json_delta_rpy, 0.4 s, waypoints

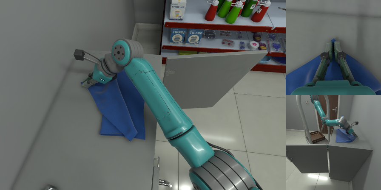R 1158 89 921, 46 62 -64, 80 -59 0, 4. Camera 779 86 1369, 39 -26 -88, -61 -79 -4

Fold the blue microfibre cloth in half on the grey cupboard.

{"arm": {"position": {"x": -13.9, "y": -28.5, "z": 42.0}, "rotation": {"roll": -0.4, "pitch": 0.3, "yaw": -0.5}, "grip": 0.00}}
